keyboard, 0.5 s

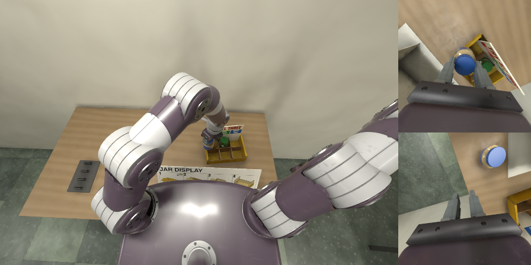R 417 749 187, 0 100 0, -98 0 18, 24. L 49 723 387, -11 99 10, 71 0 70, 45. Base. Camera 909, 0 86 51, 100 0 0

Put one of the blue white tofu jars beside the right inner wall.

L> d58 w6 e20 x6
